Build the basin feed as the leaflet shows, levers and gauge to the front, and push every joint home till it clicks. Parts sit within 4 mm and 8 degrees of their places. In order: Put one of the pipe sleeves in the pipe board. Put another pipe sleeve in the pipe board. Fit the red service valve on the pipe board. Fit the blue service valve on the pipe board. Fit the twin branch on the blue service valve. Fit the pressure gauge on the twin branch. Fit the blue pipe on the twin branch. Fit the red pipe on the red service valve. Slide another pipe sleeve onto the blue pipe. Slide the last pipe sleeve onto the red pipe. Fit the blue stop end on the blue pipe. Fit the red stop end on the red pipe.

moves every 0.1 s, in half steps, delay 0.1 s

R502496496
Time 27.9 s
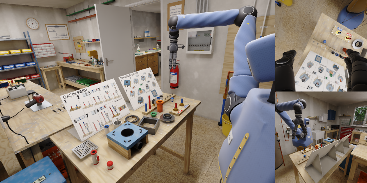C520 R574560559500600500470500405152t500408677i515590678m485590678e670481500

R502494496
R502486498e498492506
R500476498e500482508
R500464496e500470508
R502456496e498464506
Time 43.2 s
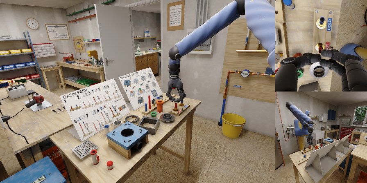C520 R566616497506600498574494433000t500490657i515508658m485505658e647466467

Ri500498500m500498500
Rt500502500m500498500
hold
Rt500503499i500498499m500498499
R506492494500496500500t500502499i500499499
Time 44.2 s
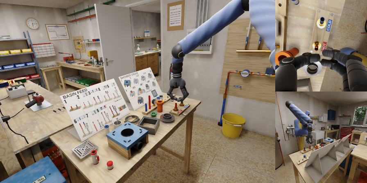C520 R571613492505600500589496454011t500482658i515516660m485515660e652460462

R531516473498444504500t500498500
R529522477498444504500
R525526479498444504500
R519530479500446504500
R515534481500446504500
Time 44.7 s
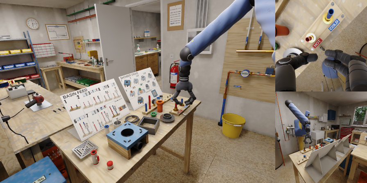C520 R578620486502600499600498505018t500479658i515519660m485520660e654457460

R511542482500448504500
R509546486502458502500
R504540490500476502500
R504528496
R502512500500498500500
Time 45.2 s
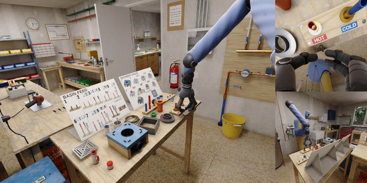C520 R580631483500600500592501540018t500479659i515519660m485520660e651461463

R502500498
hold
hold
R502512502502500500500
R502526506502498500500
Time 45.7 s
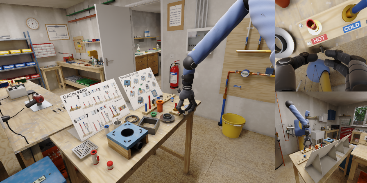C520 R580632483500600500591500541018t500479659i515519660m485520660e650462464

R502530504
R502522500
R500510498
hold
hold
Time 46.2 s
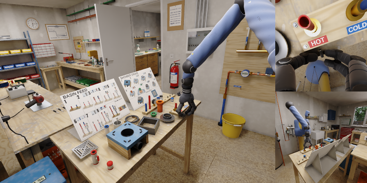C520 R580639484500600500591500541018t500479659i515519660m485520660e648465467

hold
hold
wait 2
R502498500
hold
hold
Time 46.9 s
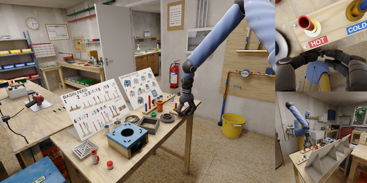C520 R581639484500600500591500541018t500479659i515519660m485520660e648466467

hold
R500498498
R500502498
R500504498
hold
hold
R502498498
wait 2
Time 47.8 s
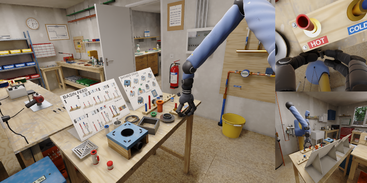C520 R580640484500600501591500541018t500479658i515519660m485520660e648466467

Rt500505500i500496500m500496500
Rt500506500i500495500m500495500
Ri500495500
R500500498t500504500i500495500m500495500
Rt500503500i500495500m500495500
Rt500503500i500495500m500495500
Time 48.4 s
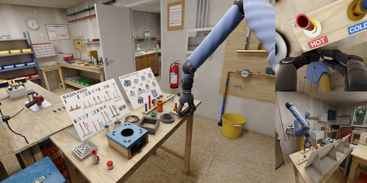C520 R580640484500600501591500541004t500486658i515513660m485513660e648466467

Rt500503500i500495500m500495500
Rt500498500i500501500m500495500
Rt500500499i500499499m500500499
Rt500502499i500498499m500500499
Rt500502499
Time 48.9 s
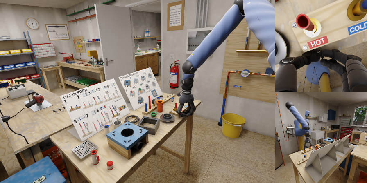C520 R580640484500600501591500541001t500486658i515511660m485509659e648466467

Rt500503499
Ri500497499m500499500
R502498498t500503499
R502496498t500504498i500496498m500498499
R502494496
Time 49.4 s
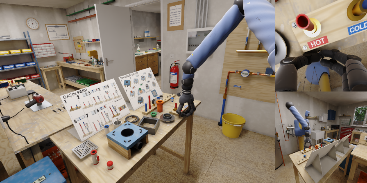C520 R580640484500600501591500541000t500488658i515511660m485508659e648466467

R502492498i500495498m500498499
R502490500t500503499
hold
hold
Ri500495498m500499500
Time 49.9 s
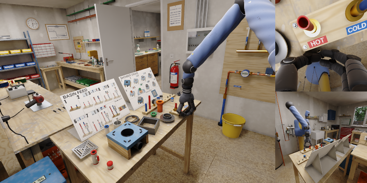C520 R581639484500600501591500541000t500489658i515510660m485506658e648465467

hold
R500494498
R500478498
R500458500
R498436504500496500500
R494422510500492500500
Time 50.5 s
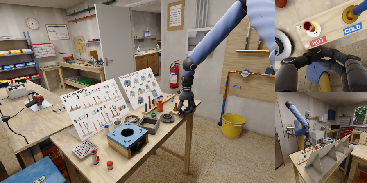C520 R580631485500600501591500542000t500488658i515510660m485506658e650460463

R489418526500488500500
R484424543500486500500
R479440561498486500500
R475458573498484500500
R466476583500482500500
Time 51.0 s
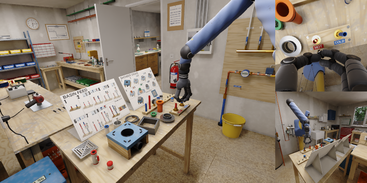C520 R575614498500600500584500554000t500488658i515510660m485506658e649453457

R462494586502482500500
R464516585502482500500
R469534581502482500500
R473556569502482502500
R480572553502484502500
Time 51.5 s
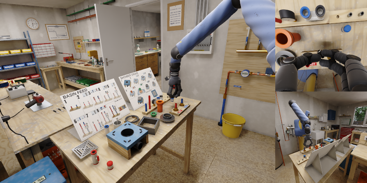C520 R566620520500600500574500567000t500488658i515510660m485506658e635461465

R490574536502488500500e464570547
R497568520502492500500
R502552506
R502532498502498502500
R502514494
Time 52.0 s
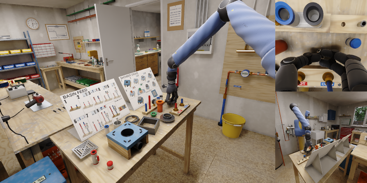C520 R564636526500600500569501572000t500488658i515510660m485506658e630473472

hold
R502498498
hold
hold
R504502498
R504506496502500500500
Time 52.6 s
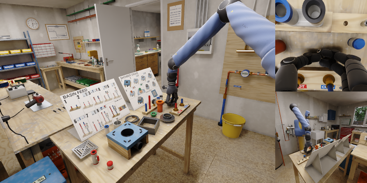C520 R564638526499600500569500572000t500488658i515510660m485506658e630474473

R504506496
R502504498
R502502498
R502502498
R502502498
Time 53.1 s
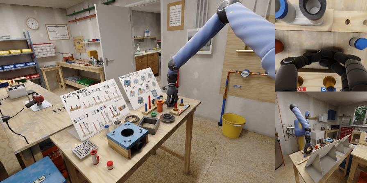C520 R564640525499600501569500572000t500488658i515510660m485506658e630474473

R502502498
R502496498
hold
hold
hold
hold
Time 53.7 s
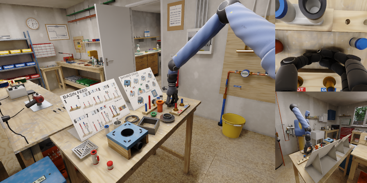C520 R564639525499600501569500572000t500488658i515510660m485506658e629474473

hold
R502496498t500502499i500497499
R502494498t500501500i500499500
Rt500499500i500501500m500502500
Rt500497500i500503500m500503500
Rt500496499i500504499m500505500
R502496498t500492500i500508500m500510501
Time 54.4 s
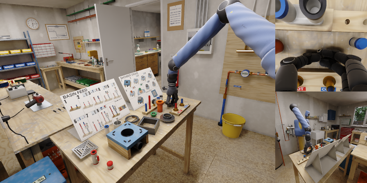C520 R564639525499600501569500572001t500487658i515512660m485507658e630474473

R502492498t500490500i500510500m500513501
R502488498m500512501
R502480498m500508501
R500478500
R500484500
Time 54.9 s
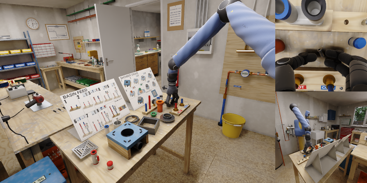C520 R564637525499600501569500572023t500476658i515522660m485521659e630472472

hold
R502496498
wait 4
R504496498
hold
R502496498
hold
